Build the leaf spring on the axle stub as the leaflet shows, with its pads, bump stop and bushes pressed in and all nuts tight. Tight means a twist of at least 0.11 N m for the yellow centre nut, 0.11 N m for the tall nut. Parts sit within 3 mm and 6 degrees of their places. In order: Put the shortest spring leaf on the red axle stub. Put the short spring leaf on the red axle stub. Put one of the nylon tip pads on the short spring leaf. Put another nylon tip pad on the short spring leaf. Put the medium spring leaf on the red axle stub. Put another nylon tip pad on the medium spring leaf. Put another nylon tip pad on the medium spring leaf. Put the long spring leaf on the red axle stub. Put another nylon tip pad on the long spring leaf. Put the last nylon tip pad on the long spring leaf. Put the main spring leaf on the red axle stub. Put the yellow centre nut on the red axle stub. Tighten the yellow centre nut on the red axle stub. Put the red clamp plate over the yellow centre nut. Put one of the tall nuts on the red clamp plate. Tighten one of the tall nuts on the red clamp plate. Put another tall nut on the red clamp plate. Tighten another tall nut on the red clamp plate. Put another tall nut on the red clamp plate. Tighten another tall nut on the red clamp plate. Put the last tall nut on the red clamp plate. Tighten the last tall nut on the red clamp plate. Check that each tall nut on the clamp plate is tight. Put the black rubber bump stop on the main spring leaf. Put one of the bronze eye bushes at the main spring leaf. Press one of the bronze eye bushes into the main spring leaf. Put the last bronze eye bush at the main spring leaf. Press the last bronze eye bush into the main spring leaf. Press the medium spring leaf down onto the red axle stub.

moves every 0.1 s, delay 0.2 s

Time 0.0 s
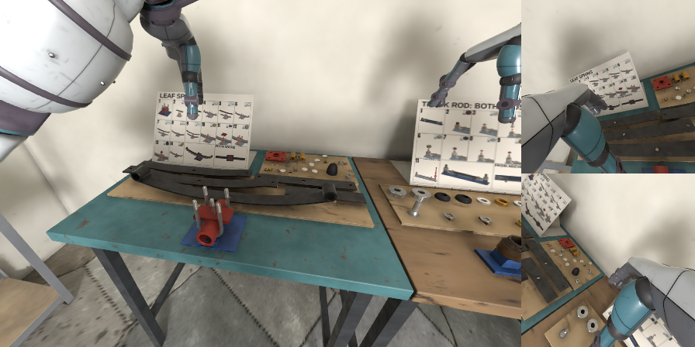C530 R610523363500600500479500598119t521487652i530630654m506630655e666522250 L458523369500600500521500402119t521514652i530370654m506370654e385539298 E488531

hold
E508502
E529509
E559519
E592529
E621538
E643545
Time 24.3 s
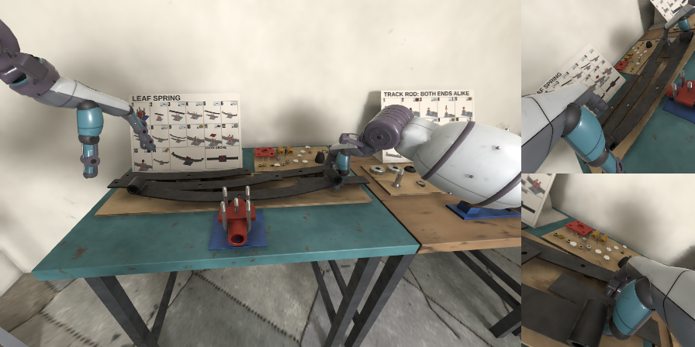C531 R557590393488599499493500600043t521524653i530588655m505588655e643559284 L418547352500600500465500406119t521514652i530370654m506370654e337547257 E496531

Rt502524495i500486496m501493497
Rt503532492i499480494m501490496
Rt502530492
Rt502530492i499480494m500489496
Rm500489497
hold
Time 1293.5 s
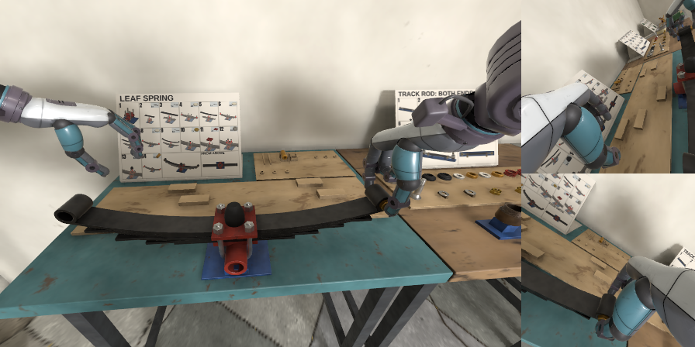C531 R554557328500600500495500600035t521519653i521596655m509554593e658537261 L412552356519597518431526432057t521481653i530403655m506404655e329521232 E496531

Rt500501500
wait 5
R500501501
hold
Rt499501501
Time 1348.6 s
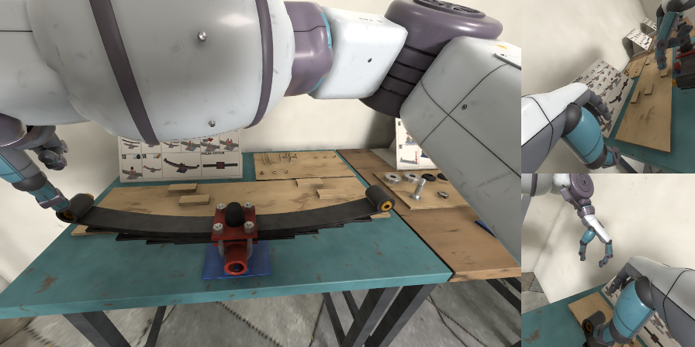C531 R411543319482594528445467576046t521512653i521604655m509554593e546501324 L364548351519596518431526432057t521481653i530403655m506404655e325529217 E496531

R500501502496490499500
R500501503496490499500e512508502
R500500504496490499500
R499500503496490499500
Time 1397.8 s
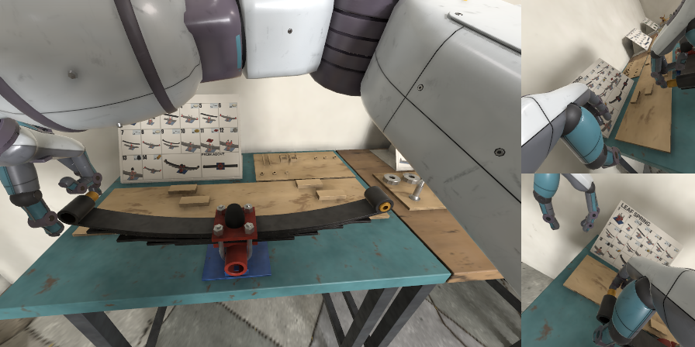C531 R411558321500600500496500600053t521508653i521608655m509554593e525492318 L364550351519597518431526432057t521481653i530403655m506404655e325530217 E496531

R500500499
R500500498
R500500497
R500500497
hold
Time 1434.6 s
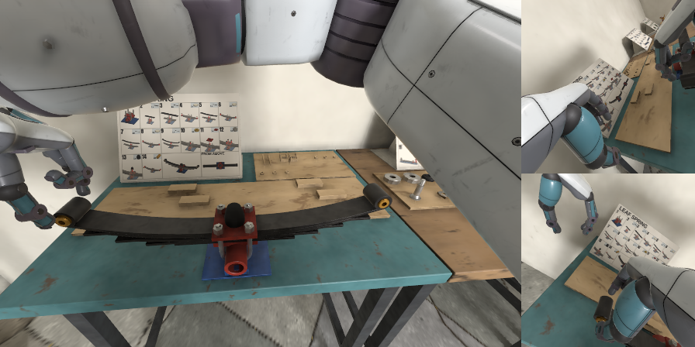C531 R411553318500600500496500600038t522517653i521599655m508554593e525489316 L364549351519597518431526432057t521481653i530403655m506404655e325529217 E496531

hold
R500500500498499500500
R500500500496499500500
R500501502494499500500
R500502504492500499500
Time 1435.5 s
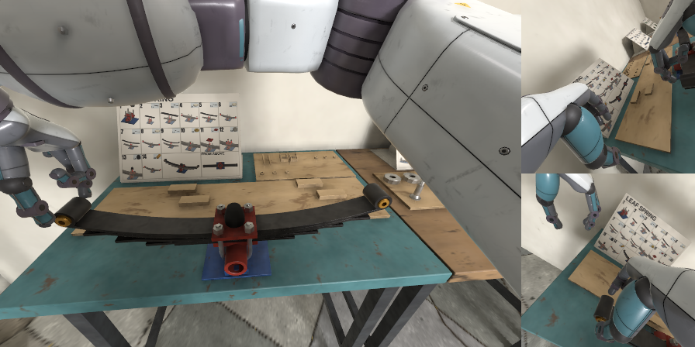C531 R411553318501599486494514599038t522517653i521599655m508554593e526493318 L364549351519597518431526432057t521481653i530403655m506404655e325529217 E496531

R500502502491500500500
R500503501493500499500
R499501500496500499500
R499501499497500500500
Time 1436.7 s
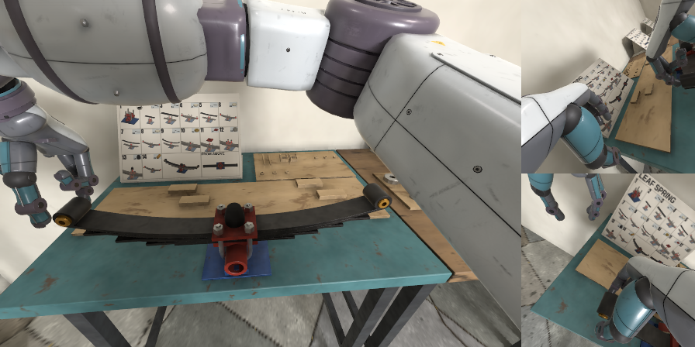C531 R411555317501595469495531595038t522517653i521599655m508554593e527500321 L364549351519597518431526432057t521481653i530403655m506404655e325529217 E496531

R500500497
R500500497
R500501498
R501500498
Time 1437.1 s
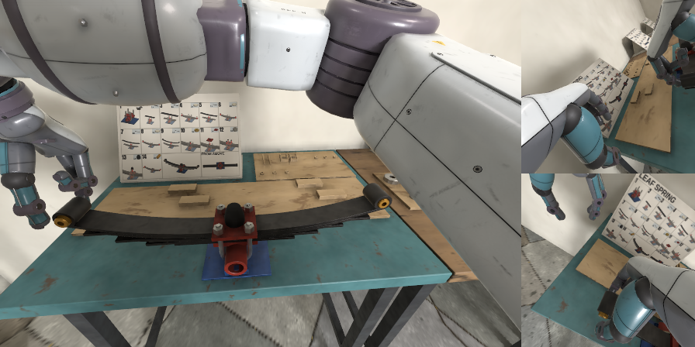C531 R411555316501595469495531595038t522517653i521599655m508554593e527500321 L364549351519597518431526432057t521481653i530403655m506404655e325529217 E496531

R501500498
hold
R500500499i500499500
hold
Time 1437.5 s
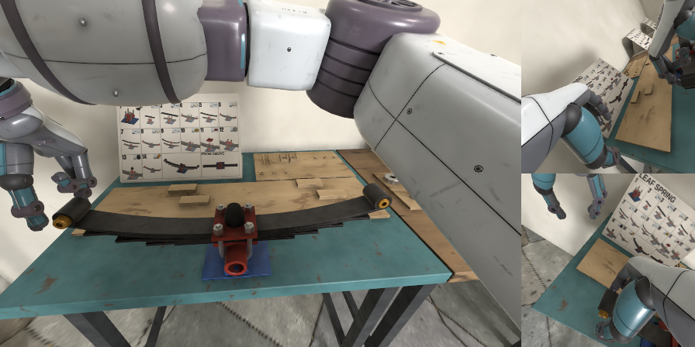C531 R411555316501595469495531595038t522517653i521599655m508554593e527500321 L364549351519597518431526432057t521481653i530403655m506404655e325529217 E496531

hold
hold
hold
hold
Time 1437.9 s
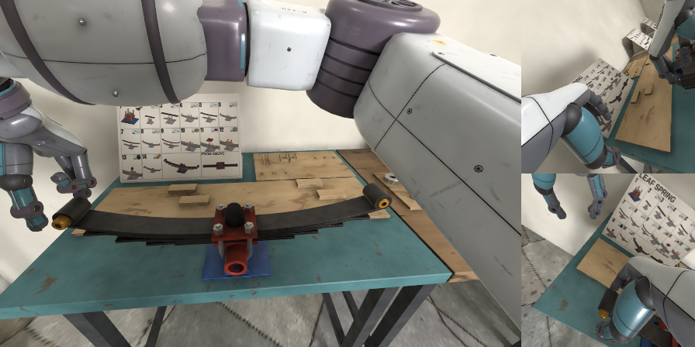C531 R411555315501595469495531595038t522517653i521598655m508554593e527500321 L364549351519597518431526432057t521481653i530403655m506404655e325529217 E496531

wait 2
R500500499
R500500498e500495498
R500499498e500490497
R500499498e501489496
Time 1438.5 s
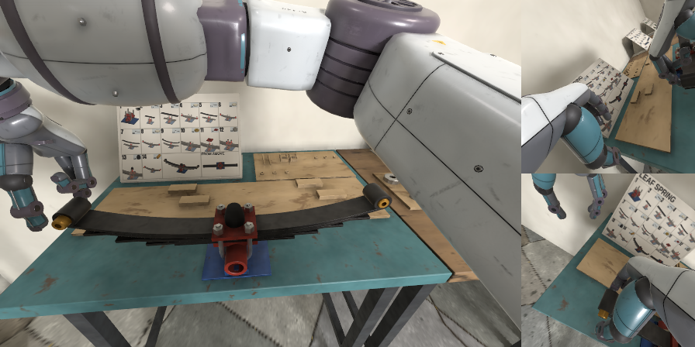C531 R411555315501595469495531595038t522517653i521598655m508554593e527500321 L364549351519597518431526432057t521481653i530403655m506404655e325529217 E496531

hold
Ri500499500
hold
hold
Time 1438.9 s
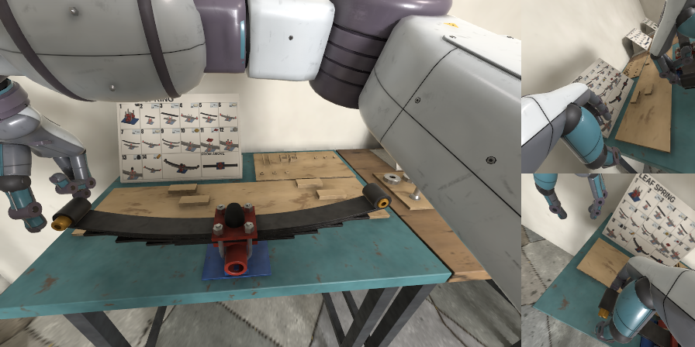C531 R411554315501595469495531595039t522517653i521600655m508554593e527496320 L364549351519597518431526432057t521481653i530403655m506404655e325529218 E496531

R500500502i500497500
R500499505
R500497508501499500500
R500495508501497500500i500499500
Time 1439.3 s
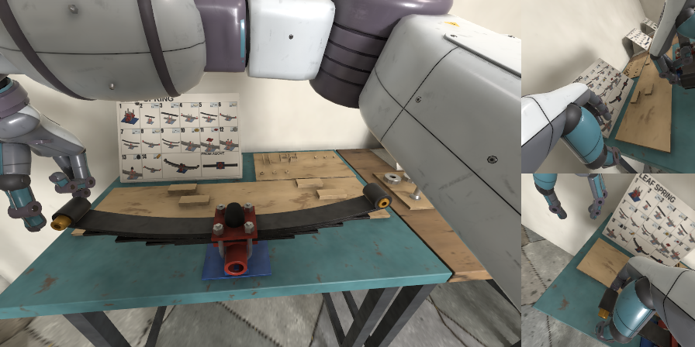C531 R411554315501595469495531595038t522517653i521599655m508554593e527496320 L364549351519597518431526432057t521481653i530403655m506404655e325529217 E496531

R500491506502494500500i500501500
R499487504503492500500
R499486502503490501500
R499488501503490501500
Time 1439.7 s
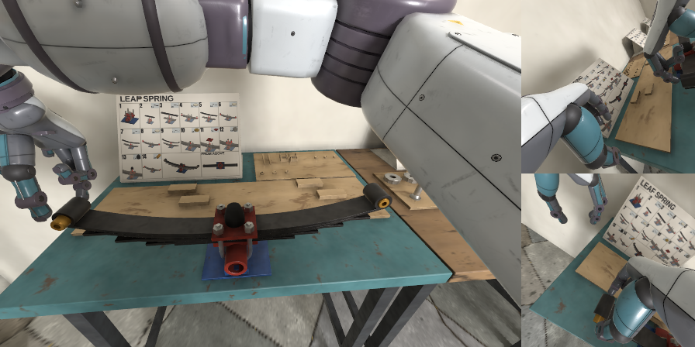C531 R411551318503596471489529595038t521517653i521597655m508554593e528496320 L364549351519597518431526432057t521481653i530403655m506404655e325529217 E496531

R500493500503490501500e506495500
R500496498502490501500
R500499497502490501500
R500501498502490501500
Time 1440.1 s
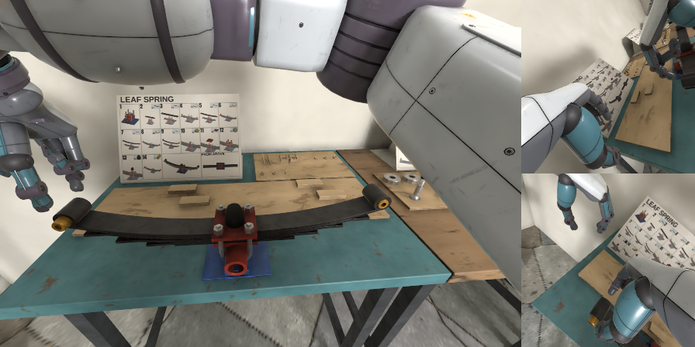C531 R411548319506597476475525594038t521518653i521598655m508554593e529495320 L364550351519596518431526432057t521481653i530403655m506404655e325530217 E496531

R500500498502489501500
R500500497502489501500
R500499497502490501500
R499499497502490501500
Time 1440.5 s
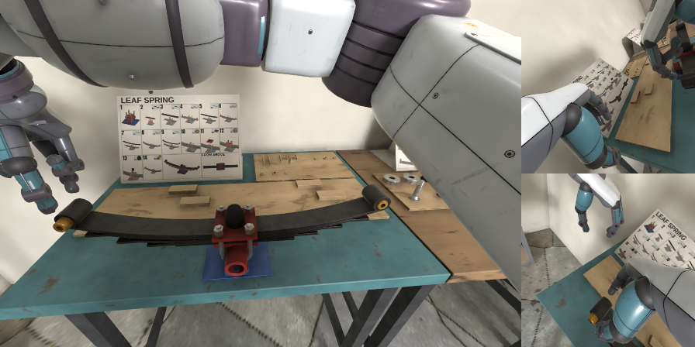C531 R411548318509598480460522589038t521518653i521598655m508554593e532496321 L364550351519597518431526432057t521481653i530403655m506404655e325530217 E496531

R499499496502490501500
R500500497502490501500
R500500498502490501500e506501501
R500500498502490501500
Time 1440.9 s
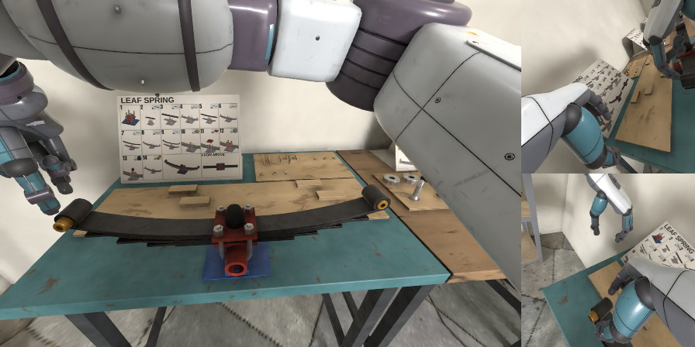C531 R411548317510598485447518583038t521518653i521598655m508554593e534498322 L364550351519596518431526432057t521481653i530403655m506404655e325530217 E496531

R500499498502490501500
R500499498502490501500
R501499498502490501500
R500499497502489501500
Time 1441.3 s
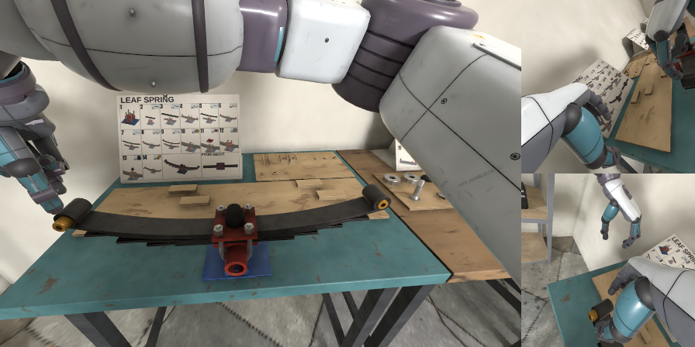C531 R411547316511599490435515575038t521518653i521598655m508554593e536498322 L364550351519596518431526432057t521481653i530403655m506404655e325530217 E496531

R500499497502489501500
R500499497502490501500
R501499498502490501500
R501500498502490501500
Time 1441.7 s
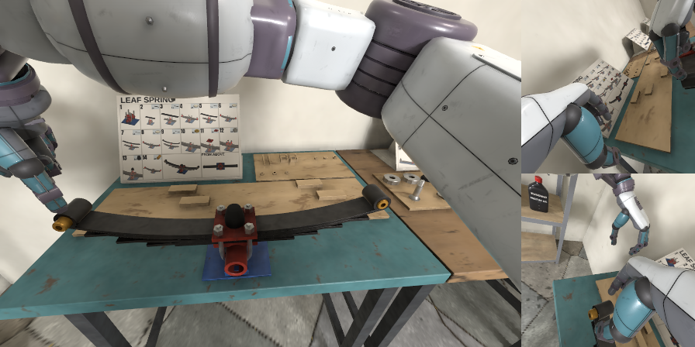C531 R411547315511599495424512564038t521518653i521598655m508554593e538501323 L364550351519596518431526432057t521481653i530403655m506404655e325530217 E496531

R501501497502490501500
R501501497502490501500e505503501
R501501497501490501500
R501501497501490502500
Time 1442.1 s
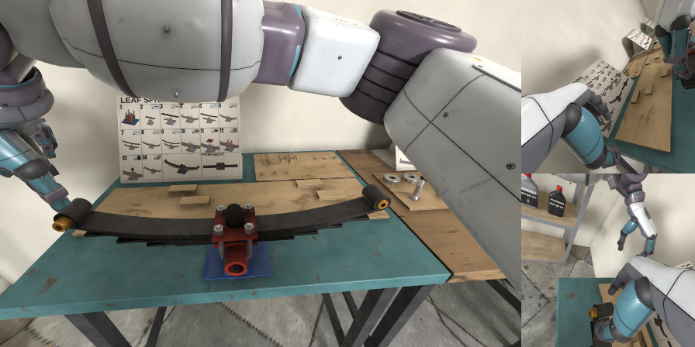C531 R411547314510599500415509552038t521518653i521598655m508554593e541503324 L364550351519596518431526432057t521481653i530403655m506404655e325529217 E496531

R501501497501490502500
R501501497501490502500
R501501496501490502500
R501501496501490503500
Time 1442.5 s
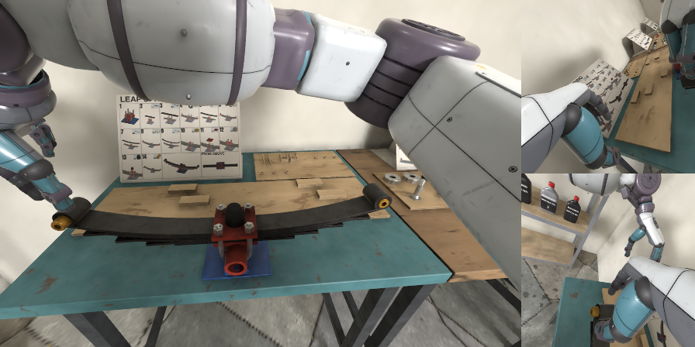C531 R411547313508600503408506539038t521518653i521598655m508554593e543505325 L364549351519596518431526432057t521481653i530403655m506404655e325529217 E496531

R500501497501490502500
R500501497501489502500
R500501497501489502500
R501500498501490502500e506508502
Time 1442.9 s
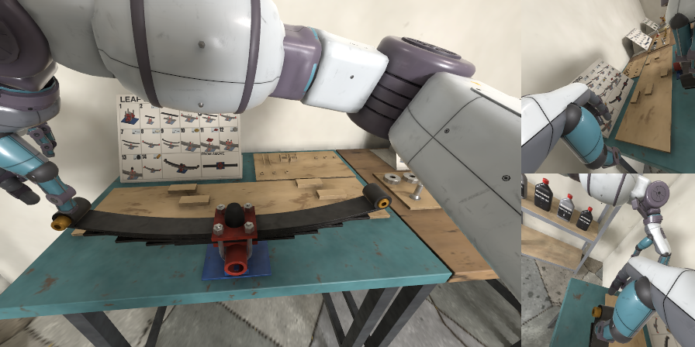C531 R411547312504600506403502525038t521518653i521598655m508554593e546510326 L364549351519597518431526432057t521481653i530403655m506404655e325529217 E496531

R501500498501490502500
R501501497501490502500
R501502496501490503500
R501501497501490503500
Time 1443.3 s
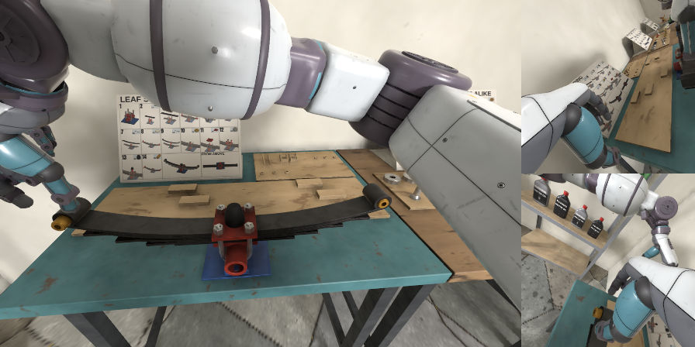C531 R412547310499600508400498508038t521518653i521598655m508554593e548515328 L364549351519596518431526432057t521481653i530403655m506404655e325529217 E496531

R501502498501491502500
R501504498501492501500
R500506499
R500508500
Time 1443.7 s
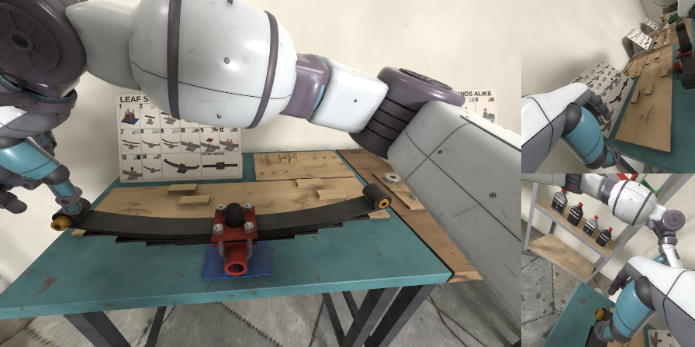C531 R412548309495599510400495496038t521518653i521598655m508554593e549519328 L364549351519597518431526432057t521481653i530403655m506404655e325529217 E496531

R500509501e502501500
R500508501
hold
hold
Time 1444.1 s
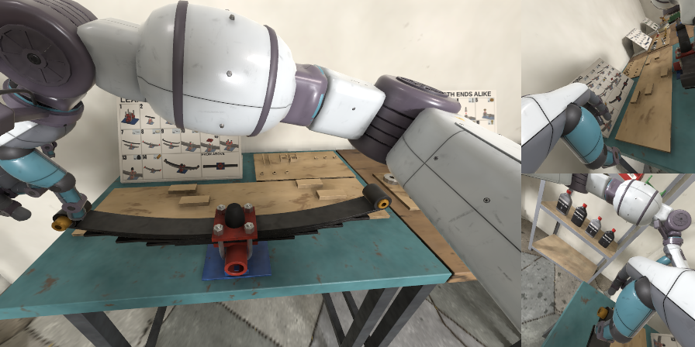C531 R412552310495599510400495494038t521518653i521598655m508554593e550522329 L364549351519596518431526432057t521481653i530403655m506404655e325530217 E496531

R500500500
hold
Rt500502500i500498500
R500501500t500505500i500495500
R500503500t500508500i501492500
R501505501t500511500i501490500
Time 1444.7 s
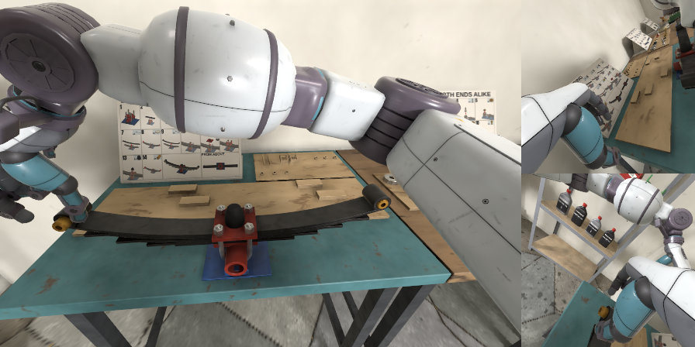C531 R412553310495599510400495494037t522518653i521597655m508554593e550522329 L364550351519597518431526432057t521481653i530403655m506404655e325530217 E496531

R501506501t500510500i501494500
R500506501t500503500i500495500
R499505501t500502500i500496500
R499505501t500499500i500499500
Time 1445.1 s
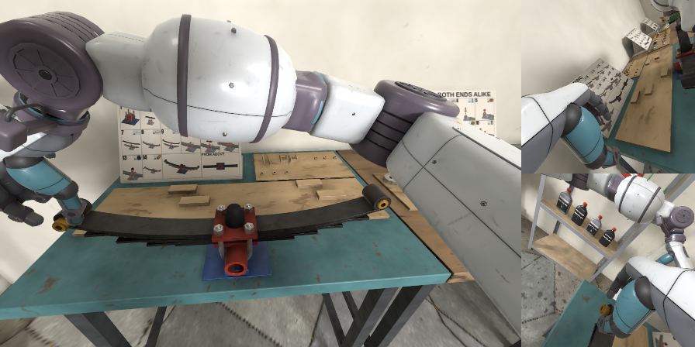C531 R412555310495599510400495494021t522530653i523588655m508554593e550523329 L364550351519597518431526432057t521481653i530403655m506404655e325530217 E496531

R499506500t500506499i501493499m500500499
R500506500t499500500i500499500m501500500
R500505500t500501500i500499500m500500501
Rt501507499i501493499m500500498
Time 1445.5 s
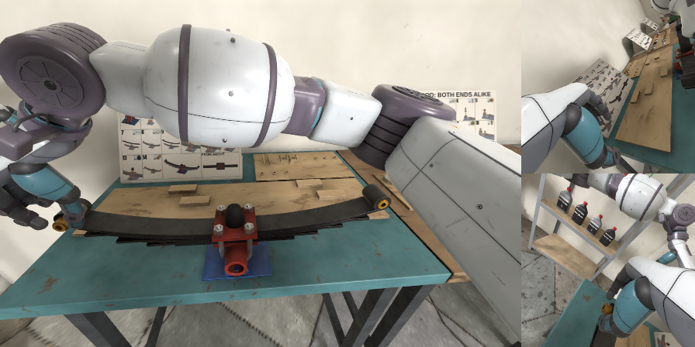C531 R412557310495599510400495494016t522532653i523583654m508554592e550525329 L364550351519597518431526432057t521481653i530403655m506404655e325530217 E496531

Rt500500501i500501500m499500500
Rt500502500i500498500
Rt499497501i499504501m500500501
Rt500499500
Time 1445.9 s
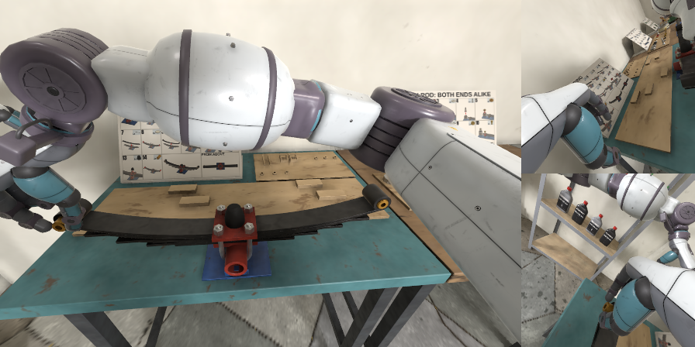C531 R412558310495599510400495494013t522534653i523581654m508554592e550526329 L364550351519597518431526432057t521481653i530403655m506404655e325530217 E496531

R501500501500501500500
R501500501500502500500
R500500501500502500500
hold
hold
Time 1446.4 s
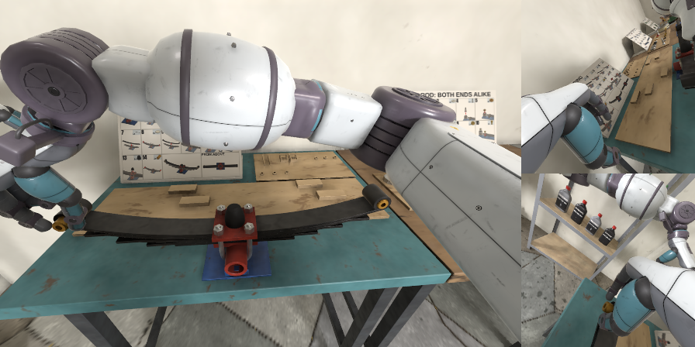C531 R412558310495599510400495495015t521533653i523583655m508554592e551525329 L364550351519597518431526432057t521481653i530403655m506404655e325530217 E496531

hold
Rt500504500i500496500
Rt500505500i501494500
Rt500505500i501494500
Rt499500500i500493500
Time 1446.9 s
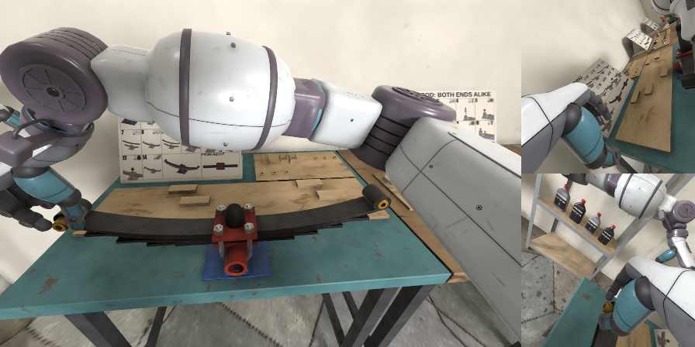C531 R412558310495599510400495496015t521533653i523583655m508554592e551525329 L364550351519597518431526432057t521481653i530403655m506404655e325530217 E496531

Rt500499500i500493500
Ri500492499
Ri500491499
Ri500491499
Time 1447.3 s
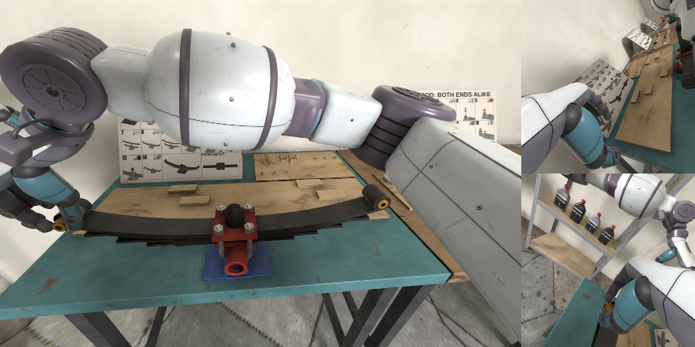C531 R412558310495599510400495496010t522536653i524578656m509554592e551525329 L364550351519597518431526432057t521481653i530403655m506404655e325530217 E496531

Ri500492499
R501501500i501490499
Rt500505499i501492498
Rt501507499i502490497m500500497
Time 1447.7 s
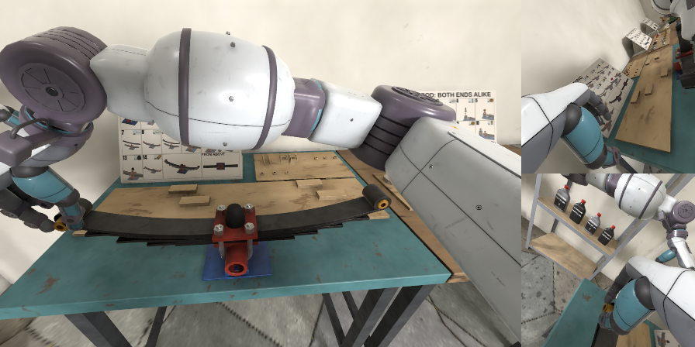C531 R412558310495599510400495496010t521534654i524575656m508554592e551525330 L364550351519596518431526432057t521481653i530403655m506404655e325530218 E496531

Rt500505500i501493499m500500501
Rt500507500i501493498m500500501
hold
Rt501509499
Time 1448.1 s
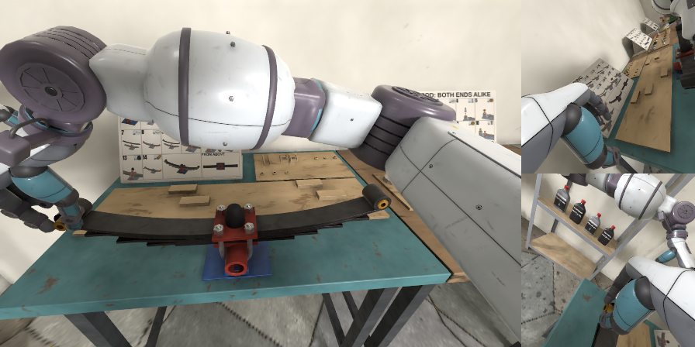C531 R412557310494599510400495496009t521535654i524575657m508554591e550525330 L364550351519596518431526432057t521481653i530403655m506404655e325530218 E496531

Rt501510499
R500502500
R500502499t501510499
R500502498t501511498
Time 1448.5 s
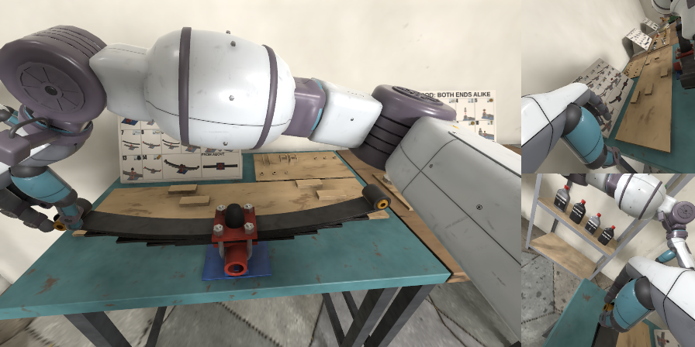C531 R412557310495599510400495496008t521536655i524576657m508554593e550525330 L364550351519597518431526432057t521481653i530403655m506404655e325530218 E496531

R501503498t501512498
R500503497t501513498
R500503497
Rt501506498
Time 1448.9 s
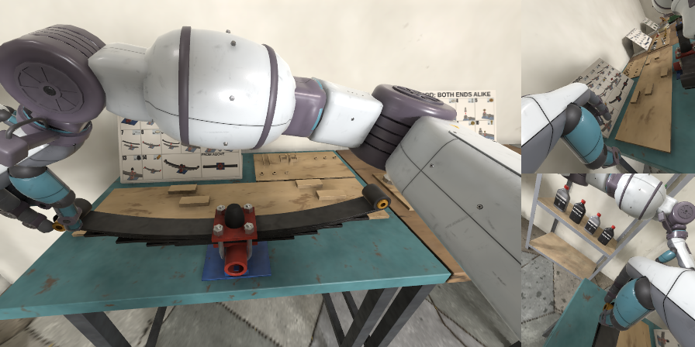C531 R412557310495599510400495496008t520537655i523577657m508554593e551525329 L364550351519597518431526432057t521481653i530403655m506404655e325530217 E496531

Rt502508497i501490497m500500498
Rm500500496
Rt502507498i501492498m500500497
Rt501503500i501498500m500500501
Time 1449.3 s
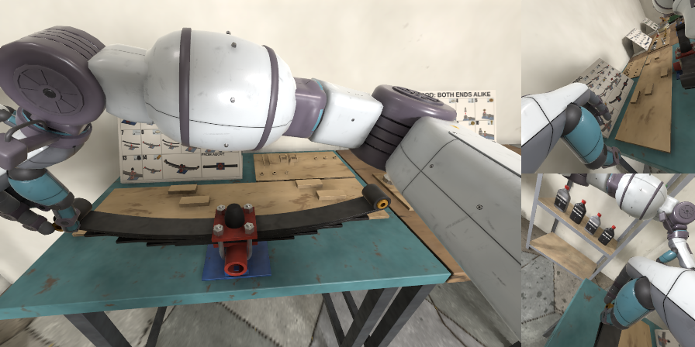C531 R412558309495599510400495496004t520540654i524574656m508554592e551525329 L364550351519597518431526432057t521481653i530403655m506404655e325530217 E496531

Rt500500501i500501500m500500503
Ri500501500
Rt500499500i499502500
hold
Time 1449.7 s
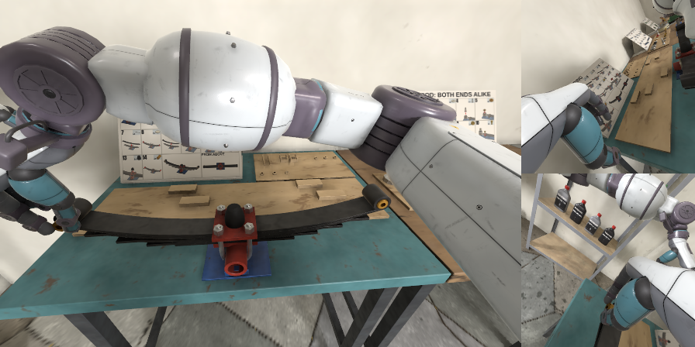C531 R412558309495599510400495496005t519539655i524575657m508554591e550525329 L364550351519597518431526432057t521481653i530403655m506404655e325530217 E496531

Rt501497499i500503500
Rt501495499i499506499
Rt501494499i499507499
Rt501495499i499506499
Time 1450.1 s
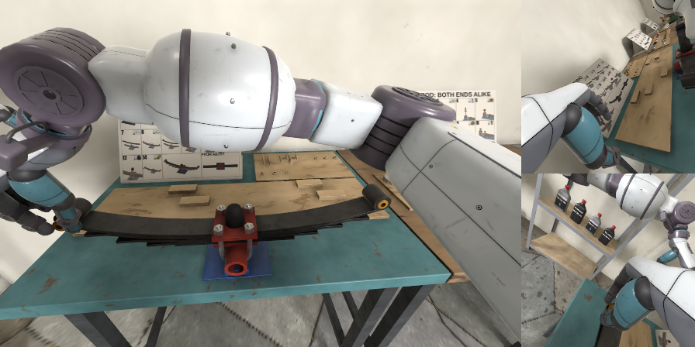C531 R412558309495599510400495496007t519537655i523577657m508554592e551525329 L364550351519597518431526432057t521481653i530403655m506404655e325530217 E496531

Rt501498499
Rt501500500
hold
R500500500500501500500i500500499
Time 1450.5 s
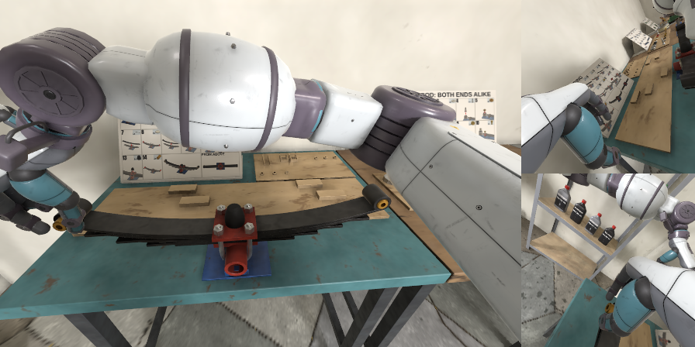C531 R412558309495599510400495496017t521532653i523584655m509554592e551525329 L364550351519597518431526432057t521481653i530403655m506404655e325530217 E496531

R500500500500502500500
R500500501500502500500
R499499502500502500500
R499499503500503500500
R500500503
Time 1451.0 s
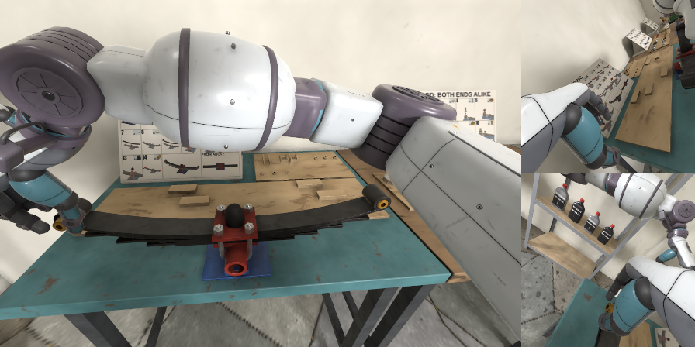C531 R412558309495599510400495498016t521532654i523583654m509554592e551525329 L364550351519597518431526432057t521481653i530403655m506404655e325530217 E496531

hold
R500500501500501500500
hold
R500500500
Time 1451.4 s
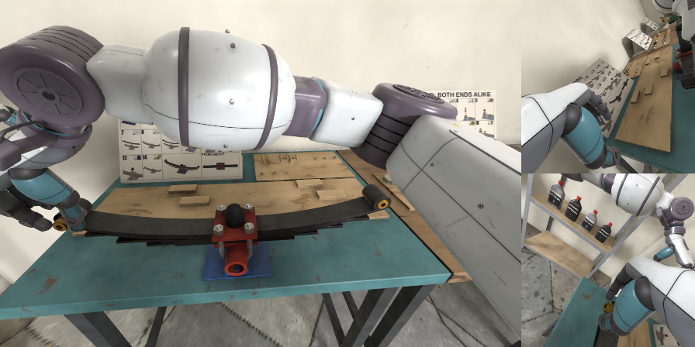C531 R412558310495599510400495501016t521532654i523584654m509554592e551524329 L364550351519597518431526432057t521481653i530403655m506404655e325530217 E496531

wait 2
Rt500504500i500499501
Rt500506500i500497501
Ri500496501
Rt500503499i500497499
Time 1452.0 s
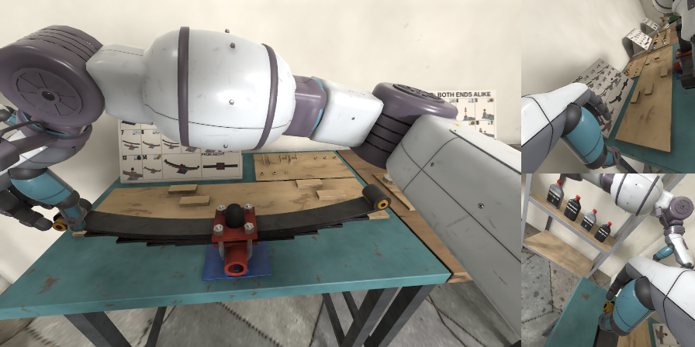C531 R412558310495599510400495502015t521533654i523584655m509554592e550524329 L364550351519597518431526432057t521481653i530403655m506404655e325530217 E496531

Rt500501500i500497500
Ri500498500
Ri499499500
hold
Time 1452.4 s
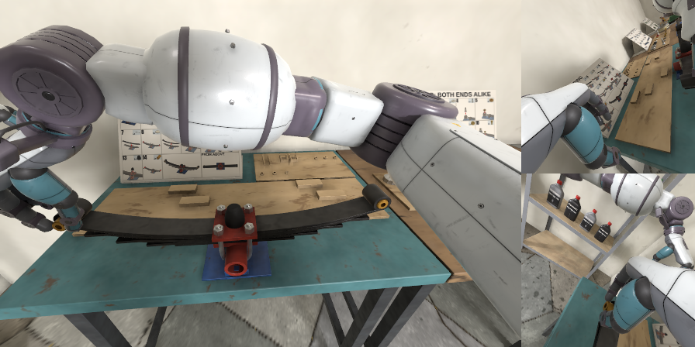C531 R412558310495599510400495502009t521537653i524580655m509555593e551524329 L364550351519597518431526432057t521481653i530403655m506404655e325530217 E496531

hold
hold
R500501499
hold
R500501499
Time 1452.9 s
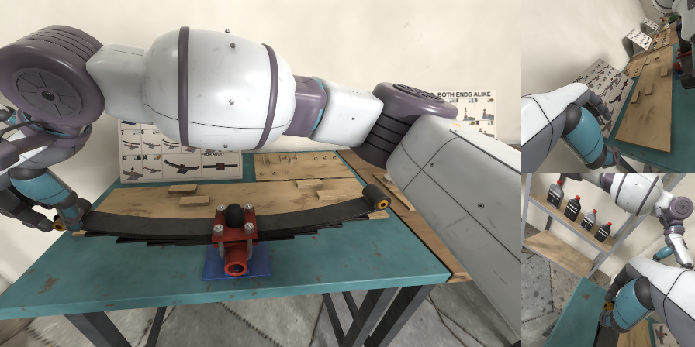C531 R412558310495599510400495502009t521537654i524578655m509555593e551524329 L364550351519597518431526432057t521481653i530403655m506404655e325530217 E496531

R500500498
hold
R500499498
hold
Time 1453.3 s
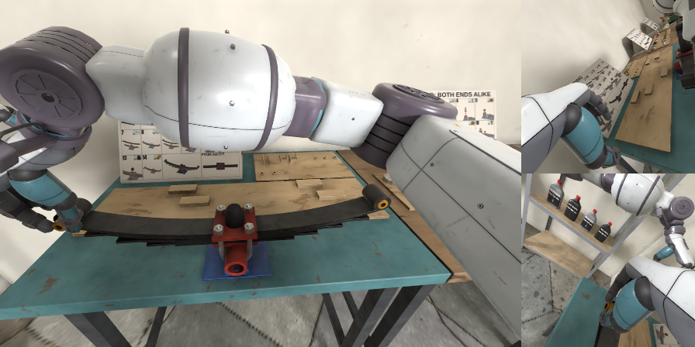C531 R412558310495599510400495502008t521537654i523578655m509555593e550524329 L364550351519597518431526432057t521481653i530403655m506404655e325530217 E496531

R500500500
hold
Rt500499500i500501500
Rt500498500i500502500
hold
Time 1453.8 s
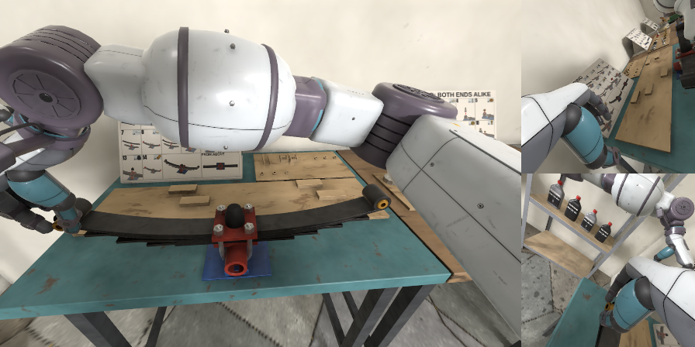C531 R412558309495599510400495502008t521537654i523578655m509555593e550524329 L364550351519597518431526432057t521481653i530403655m506404655e325530217 E496531

hold
hold
R500500501
hold
R500500502
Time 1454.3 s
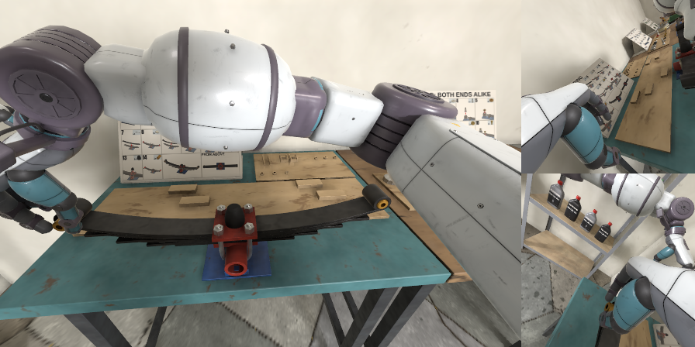C531 R412558309495599510400495502011t521536654i523580655m509555593e550524329 L364550351519597518431526432057t521481653i530403655m506404655e325530217 E496531

R499500503
hold
hold
hold
